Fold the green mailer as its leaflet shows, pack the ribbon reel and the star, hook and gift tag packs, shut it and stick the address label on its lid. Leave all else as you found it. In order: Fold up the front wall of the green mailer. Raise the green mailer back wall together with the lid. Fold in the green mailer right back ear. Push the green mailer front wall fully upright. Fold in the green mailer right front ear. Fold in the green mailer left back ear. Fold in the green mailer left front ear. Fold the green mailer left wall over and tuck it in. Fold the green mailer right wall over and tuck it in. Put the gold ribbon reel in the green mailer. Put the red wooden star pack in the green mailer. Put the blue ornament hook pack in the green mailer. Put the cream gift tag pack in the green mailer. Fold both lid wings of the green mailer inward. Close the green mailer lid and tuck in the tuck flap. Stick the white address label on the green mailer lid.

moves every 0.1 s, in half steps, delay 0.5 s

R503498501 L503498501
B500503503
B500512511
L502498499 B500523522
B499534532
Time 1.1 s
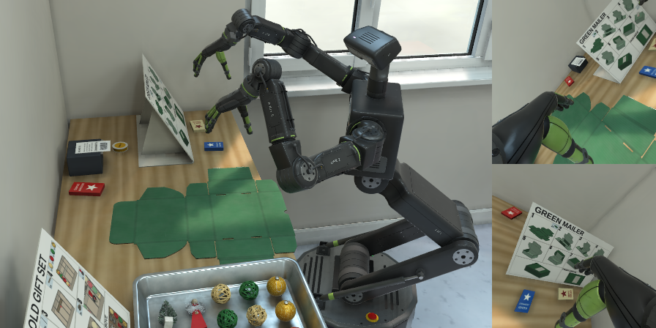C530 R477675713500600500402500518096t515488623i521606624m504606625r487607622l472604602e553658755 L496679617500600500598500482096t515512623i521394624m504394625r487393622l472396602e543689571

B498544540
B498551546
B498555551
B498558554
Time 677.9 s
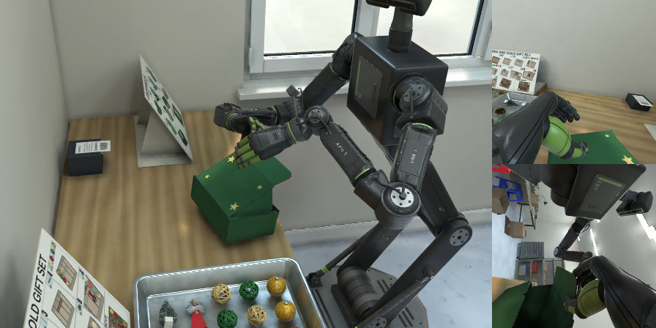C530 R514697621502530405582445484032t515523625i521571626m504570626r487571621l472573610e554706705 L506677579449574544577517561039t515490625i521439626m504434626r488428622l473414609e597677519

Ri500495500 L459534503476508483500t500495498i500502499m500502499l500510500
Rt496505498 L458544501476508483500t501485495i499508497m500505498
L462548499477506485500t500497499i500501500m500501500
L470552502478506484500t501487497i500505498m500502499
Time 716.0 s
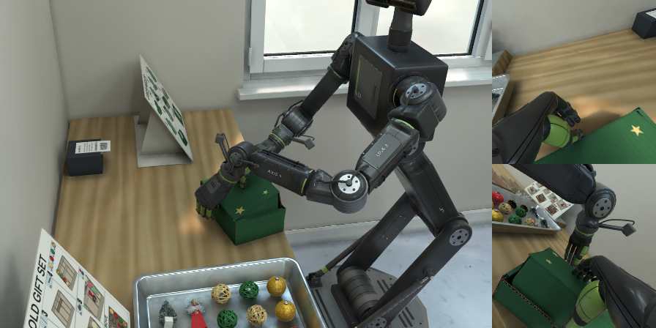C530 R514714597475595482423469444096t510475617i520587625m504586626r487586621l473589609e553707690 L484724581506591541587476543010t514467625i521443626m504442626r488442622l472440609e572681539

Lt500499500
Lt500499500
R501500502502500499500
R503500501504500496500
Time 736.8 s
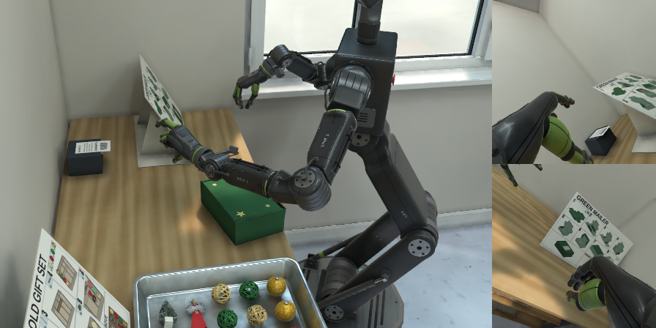C530 R506704714486599499402486488006t514536625i521557625m504558625r487558622l472560610e585695766 L449694621434550556538587468096t515512623i524394624m507394625r490460567l479461560e548681541

L438520540t499486500i500512500m500512500
L438520540t500488500i500511500m500512500
L436520541i500510500m500512500
L437520539t501492498i500505499m500505499r500500499l500500499
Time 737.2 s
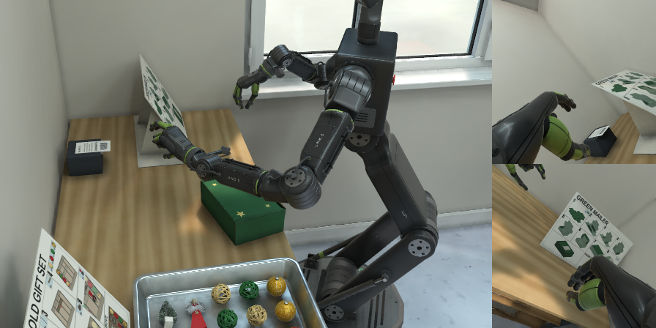C530 R506704714486599499402486488006t514536625i521557625m504558625r487558622l472560610e585695766 L441697626434550556538587468073t516495625i524408625m506406625r490460567l479461560e543683545

L440520537t500499500i500504500m500504500
L453516531t501490498i500506499m500506499
L466508522t502477493i499513497m499513496r500500497l501500497
L485502510t500496500i500502500m500502500r500499500l501500500
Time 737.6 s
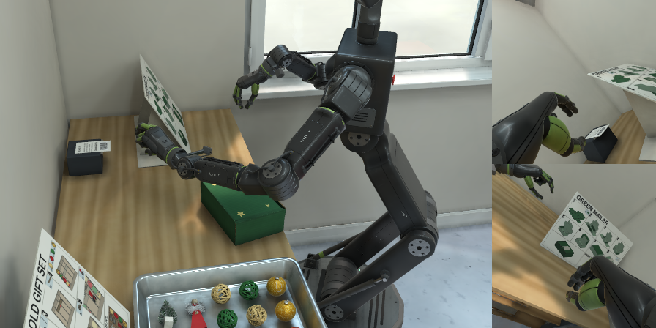C530 R506704714486599499402486488006t514536625i521557625m504558625r487558622l472560610e585695766 L427702634434550556538587468044t515481625i524423625m506422625r490460567l479461560e530684557

L497498504t499510502i500495501m500496501r500500501
Ll500500502
hold
hold
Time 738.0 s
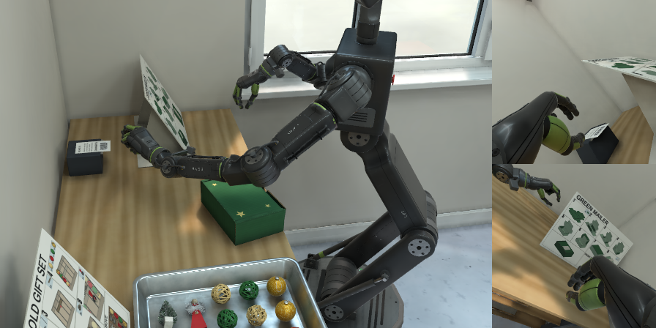C530 R506704714486599499402486488006t514536625i521557625m504558625r487558622l472560610e585695766 L414706642434550556538587468028t516473623i524430625m506430625r490460566l478461559e519683571

hold
L503498501
L504498503
hold
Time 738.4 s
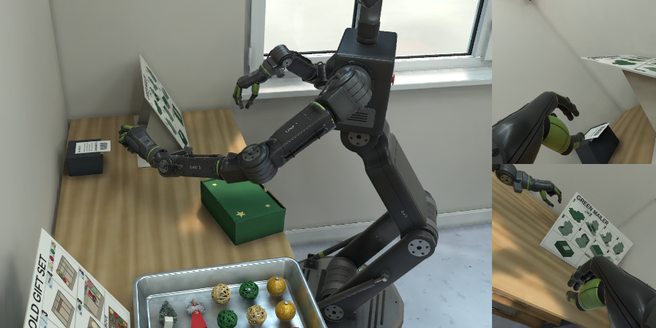C530 R506704714486599499402486488006t514536625i521557625m504558625r487558622l472560610e585695766 L413707643434550556538587468033t515477624i523428625m506429625r491460566l479461559e517683574

L503498501
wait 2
L503496496
L503496492500498500500 B501500498
L504498487 B501499495
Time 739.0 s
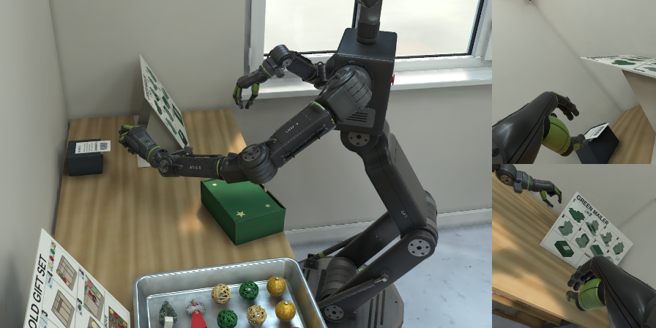C530 R506704714486599499402486488006t514536625i521557625m504558625r487558622l472560610e585695766 L413707643434550556538587468035t515478624i523428625m506428625r490460566l479461560e517683574

L506498481500498500500 B502498493
L510498475500496500500 B503498492
L511498468500496500500 B503498490
L510498462500494500500 B503498488
L513496455500494500500 B504497486
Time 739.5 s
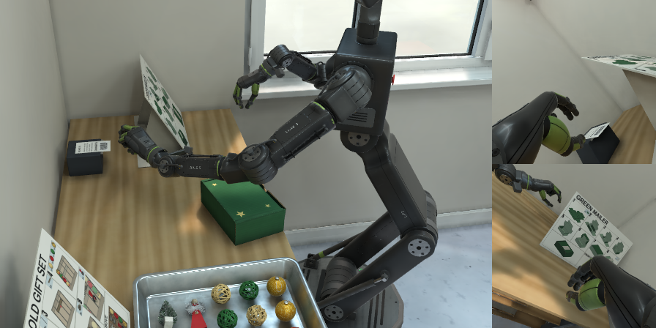C530 R506704715486599499402486489006t514536625i521557625m504558625r487558622l472560610e585695766 L413707643433550555538587468035t515478624i523428625m506428625r490460566l479461560e517683574

L515496450500494500500 B505497484
L516498447500494500500 B505497483
L516498443500492500500 B506496481
L518498437500492500500 B506496480
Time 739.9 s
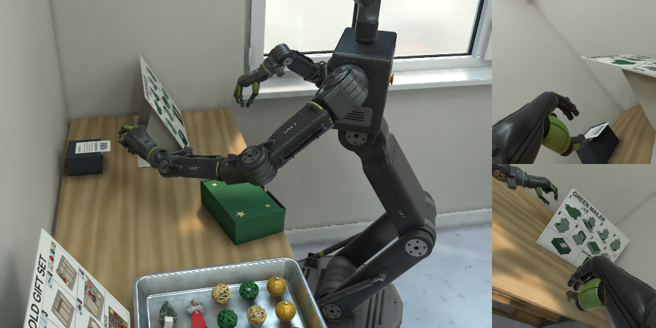C530 R507704718486599499401486491006t514536625i521557625m504558625r487558622l472560610e587695767 L413707643433550555538587468035t515478624i523428625m506428625r490460566l479461560e516683573

L518498437500492500500 B506496479
L519498430501492502500e528490457 B507495478
L519498427501490502500 B507495477
L519498430500490500500 B507495476
